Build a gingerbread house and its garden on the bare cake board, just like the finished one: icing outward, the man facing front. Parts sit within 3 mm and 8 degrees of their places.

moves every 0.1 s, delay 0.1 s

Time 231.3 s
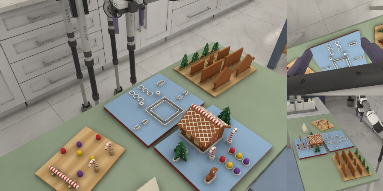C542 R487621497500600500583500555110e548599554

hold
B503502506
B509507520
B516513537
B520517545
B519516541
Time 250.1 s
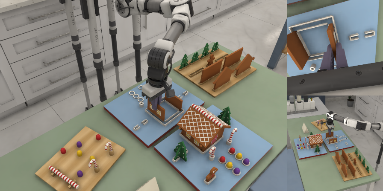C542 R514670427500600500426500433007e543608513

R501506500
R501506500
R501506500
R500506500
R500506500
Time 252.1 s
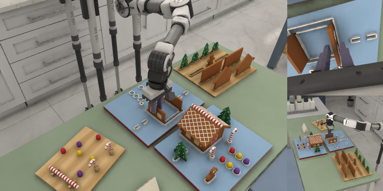C542 R514669427500600500426500433022e542606513

R518452514500493500500
R535462525501487500500
R548478532501482500500
R552491535500480500500e530498539
R552499537500479500500e532508542
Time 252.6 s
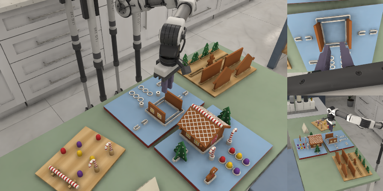C542 R529651437501600501441501419022e551597528

R552501539500479501500
R552502538501479501500
R553503537501479500500
R554504537501480500500
R554503538500480500500
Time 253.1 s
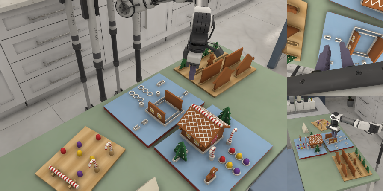C542 R556652456500600500474500403022e562598549

R553500538500479500500
R552498538500479500500
R553498537500479500500
R555500537500479500500
R557502538501480500500
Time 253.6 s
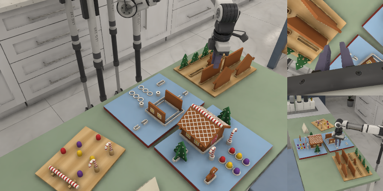C542 R583651476499600500511500401022e566598566

R557503538501480500500
R555501538500479500500
R553498538500479499500
R552498537500480499500
R549500534501481500500
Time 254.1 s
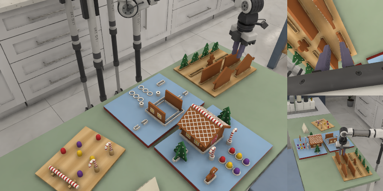C542 R611651495499600500546500411022e567599574

R538504526501485500500
R525507516500490499500
R512508507500495499500
R505506502
R501504499
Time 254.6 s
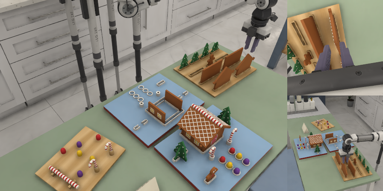C542 R626654505499600500562501422022e568602574

hold
hold
hold
R500506499
R500512498
R500518499
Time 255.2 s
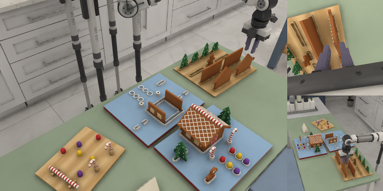C542 R626656504499600500562500422022e568604574

R499519500500501500500
R499516500
R500511500
R500506501
hold
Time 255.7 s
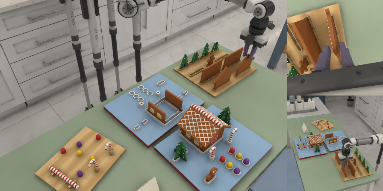C542 R626664504499600500561501421022e569606575

R500500500
hold
R500500500500500500478
R500500500
hold
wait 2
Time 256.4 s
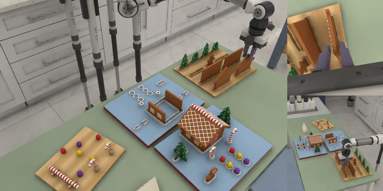C542 R626664504499600500561501421014e569606575

hold
hold
hold
R500491499
R500479498
R498461495500503500500
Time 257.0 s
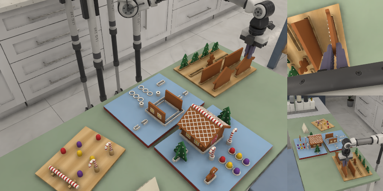C542 R626660504499600500562500421007e569605574

R495450491500508500500
R487445482500517500500
R480450474500525500500
R472460464500533500500
R467470458500539500500
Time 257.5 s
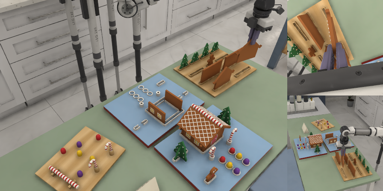C542 R620638496499600500538500408007e566597567

R462480453500543500500
R459487452500544500500
R457491452500544500500
R457493454500544500500
R456495455499545500500
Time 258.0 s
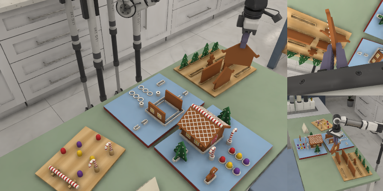C542 R597629470500600501457501410007e560593549

R456496455499545500500
R454495457500544500500
R452494459500544500500
R451494463500544500500
R451495465500545500500
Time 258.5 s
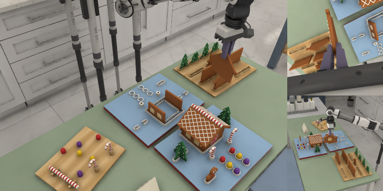C542 R574626449500600501406500467007e552594533

R449497466500545501500
R446499467500544501500
R446506469500544500500
R448514471499543500500
R453529474499538500500
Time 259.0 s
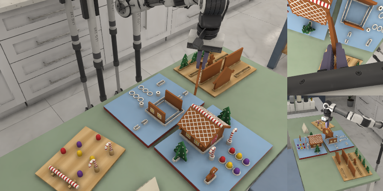C542 R547628432500600500410500543007e543596519

R458541479500532500500
R470551486500523500500
R481554491500514500500
R492547496500507501500
R496535498
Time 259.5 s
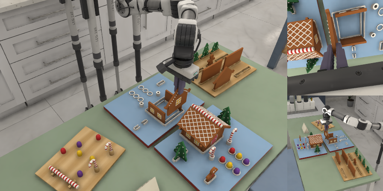C542 R533652425500600500432500573007e543607514

R499521499
R500511500
hold
hold
hold
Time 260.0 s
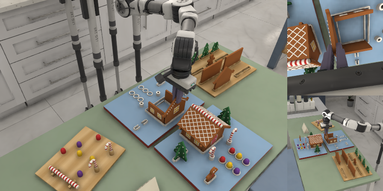C542 R533658425500600500432500573007e545610514

R500500500
hold
R500501501
R499501503500501499500
R498502504
R497503503
R498504502
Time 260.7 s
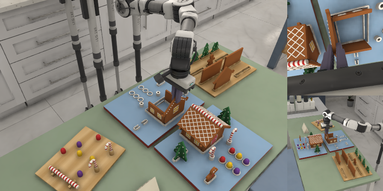C542 R532659427501600500433501574007e546610515

R499504501
R500504501
R500504501
R500504500
R500505500
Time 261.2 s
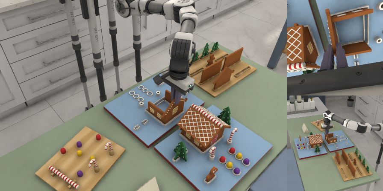C542 R532661427501600500433500574007e546611516

R500504500
hold
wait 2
R500501500500501500515
hold
hold
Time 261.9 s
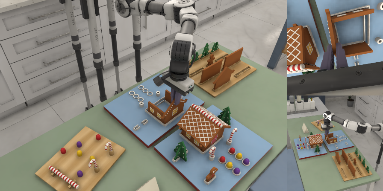C542 R532662427501600500433500574007e546612516

hold
hold
hold
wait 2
R500490499
R502478501
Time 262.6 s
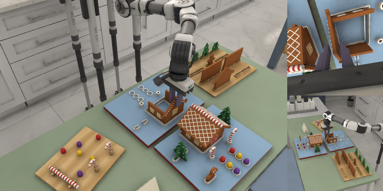C542 R532662427501600500433500574022e546612516

R509467508
R520464518
R535474529500501500500
R547488538
R553500542501502500500
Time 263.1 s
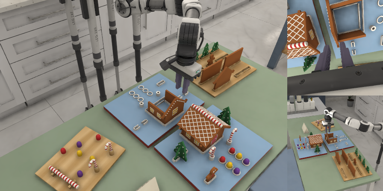C542 R542648435501600500434501575022e553605526

R552505542501502500500
R549507542501502500500
R548506543
R548504544500502500500
R549503544
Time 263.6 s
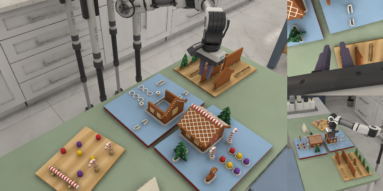C542 R567650457501600500436500577022e564606548

R550503544500502500500
R549504541
R540506533501501500500
R528507523501501500500
R515507512
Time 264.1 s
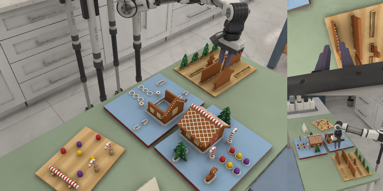C542 R590652477501600500438500579022e569609564

R507507505
hold
hold
hold
R500507500
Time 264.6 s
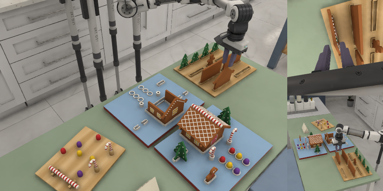C542 R593654479501600501439500579022e569609564

R500514500499499501500
R501520500
R501520500
R500516499
R500511500
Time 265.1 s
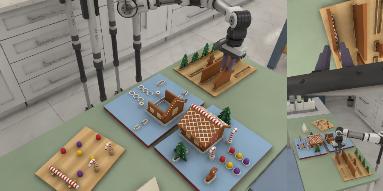C542 R593663479500600500438500578022e570614565

R500505500
hold
hold
R500500500500500500478
hold
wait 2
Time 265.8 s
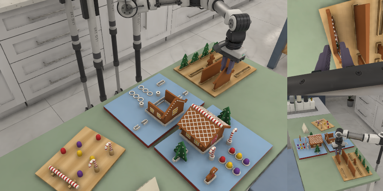C542 R593664479500600500438500578014e570614566

hold
hold
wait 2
R500490500
R497479499
R482470492
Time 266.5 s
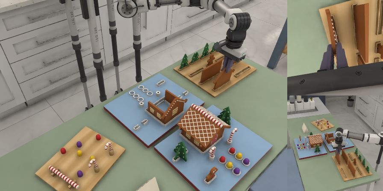C542 R593660479500600500438500578007e570613565

R463469484
R449471478500499499500
R444474477500498500500
R441477477
R439479478500499501500
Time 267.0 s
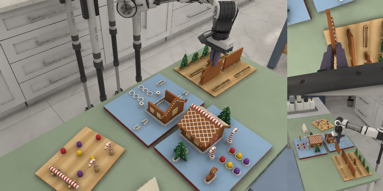C542 R569647469501600500437501577007e566604558

R439480477500498500500
R440481475
R441481473500499500500
R442480474500499501500
R442480475500498501500
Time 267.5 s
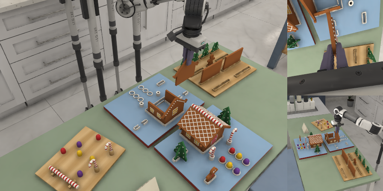C542 R539637456501600500435500576007e559597542

R444484477
R448500479500499500500
R456519482500499500500
R472540488
R488551493
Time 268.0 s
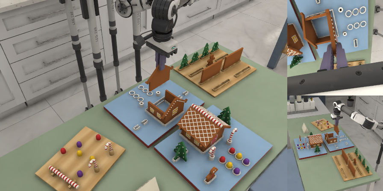C542 R515640446501600500433500574007e551596528

R498548499
R501536501
R501522502
R500512502
R500505502
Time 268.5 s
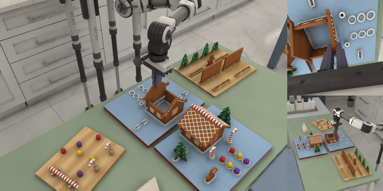C542 R514657446500600500433500574007e554604528

hold
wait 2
R500500499
R500502497
R500503497499499500500
R500504497
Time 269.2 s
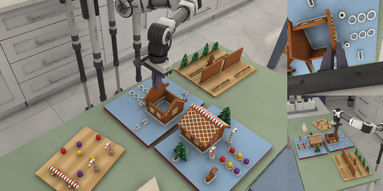C542 R514658446500600500433500574007e554605528

R500504498
R499506498
R499506499
R499505500
R499506500
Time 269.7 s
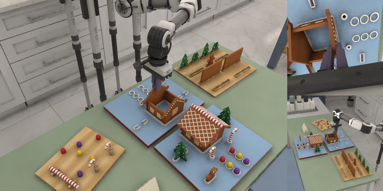C542 R514660445500600499432501574007e554605527

R499508500
R500500499500500500500
R499497499
hold
hold
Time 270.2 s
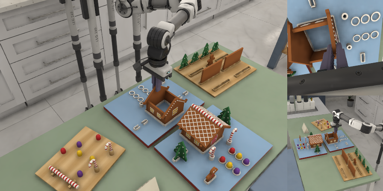C542 R514661445502600499432502574007e553605527

hold
hold
R499500500500500501500
R499499500500500502500
R501500500500501503500
R501501500
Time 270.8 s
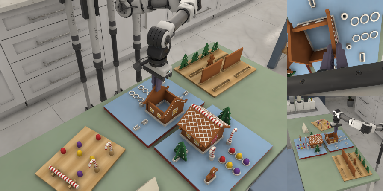C542 R515661445500600500433500574007e554606527

R500502501
R499504500
R499505500
hold
hold
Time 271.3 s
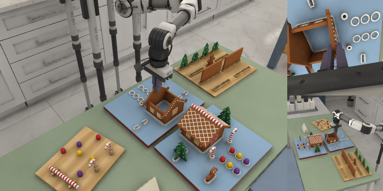C542 R515662445499600499433500574007e554607527

hold
R499501500500500501515
hold
hold
hold
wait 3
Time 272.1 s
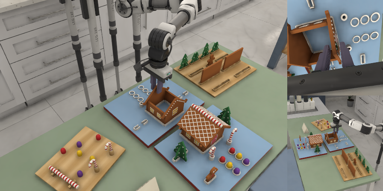C542 R514662445499600499433500574022e554607527

hold
R500490500
R502479501
R512467508
R526465517500501500500
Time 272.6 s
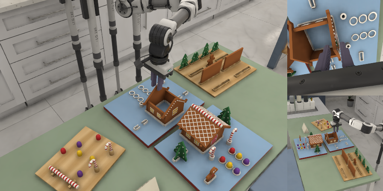C542 R516655446499600499433500574022e554604529

R541477529
R551493536500502499500
R556504539
R556508538501502500500
R556510538
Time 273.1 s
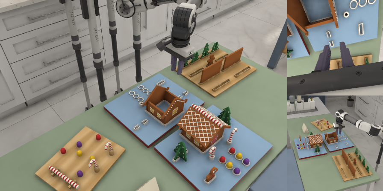C542 R541651463499600499435500576022e564603551

R557510537501502500500
R556510537
R554510537
R553511539500501499500
R551512539500502499500
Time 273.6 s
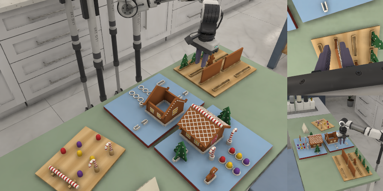C542 R569656482499600500437500577022e569608572

R541512531
R528511520501501500500
R514509510
R505506504
R501503501
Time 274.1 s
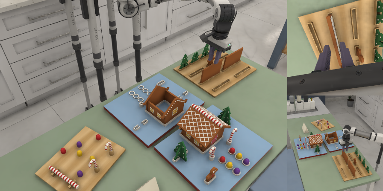C542 R582661492499600500438499579022e570611581

hold
hold
hold
R501506500500500499500
R503512501
R503517501500500499500
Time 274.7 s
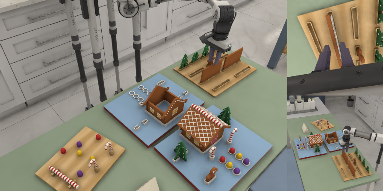C542 R582663492500600500438500579022e570612581

R502519501
R500516500
R500510500
R500505500
R500502500
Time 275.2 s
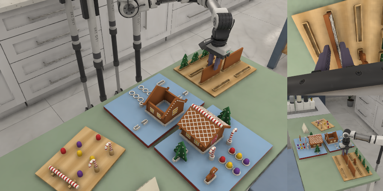C542 R583670493501600500438500579022e571615582

hold
hold
R500500500499500500478
hold
R500500500500500500500
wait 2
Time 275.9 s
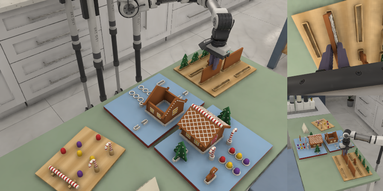C542 R583670493501600500438501579008e571615582

hold
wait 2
R500489500
R498476497499498501500
R489460487497491503500
R478453474495483507500
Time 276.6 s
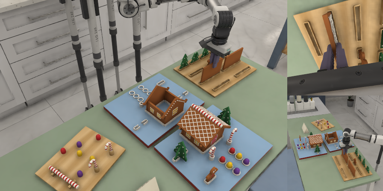C542 R582664492500600499436501577007e570612581

R463459462493474512500
R453470455491467516500
R449480453492464519500
R448483452493463522500
R447484452495464524500
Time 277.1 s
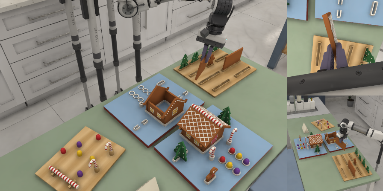C542 R561647471480596482408488536007e570609570

R445483453497465526500
R446483454499466527500
R448485454501468528500
R451489452502470529500
R454496452503472530500
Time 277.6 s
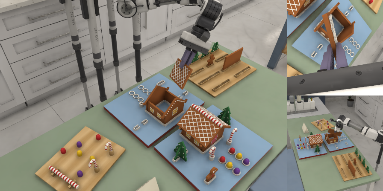C542 R535639448456581461417447482007e568611557

R462516459504477527500
R471535468504482521500
R482542481502489513500
R490536491501495506500
R497524498
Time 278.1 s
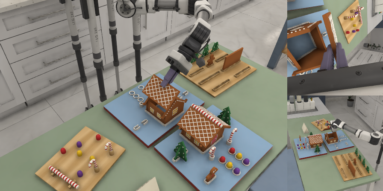C542 R519650431444565449451424456007e568622550

R499513500
R501505501
hold
hold
R500500500
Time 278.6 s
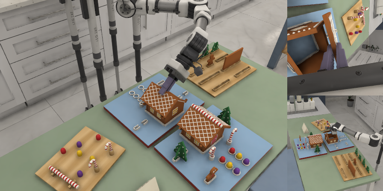C542 R519655431444565449452424456007e568624550

hold
R500502501499500500500
R500503503499500501500
R501505503499500501500
R502504503
R502505503
R502504503
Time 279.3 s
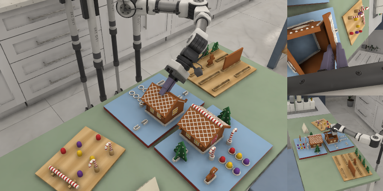C542 R520657432443564449452423457007e569626552

R501505502
R501504502
R500503501
hold
hold
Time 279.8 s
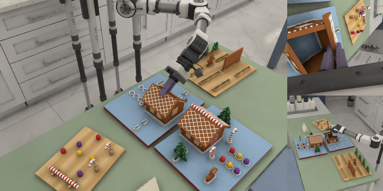C542 R520659433443564449453423457007e569626553

hold
R500500500500500500500
hold
hold
hold
R500500500500500500514
R500500500500500500511
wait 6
R506495504
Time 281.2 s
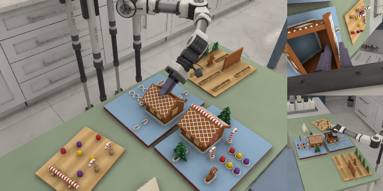C542 R520659433443564449453423457018e569626552

R512489510
R520482516505497499500
R526481522512493498500
R536488532521486496500
R544499542527480495500
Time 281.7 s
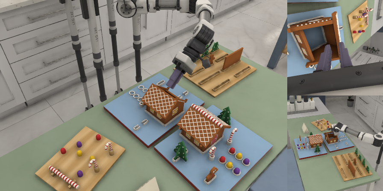C542 R531652443450573454456432441018e570616560

R551505547530476493500
R554509548530474491500e491460517
R554510549529472489500e495478515
R553511551527470487500e498490515
R553511551525468484500e500498514
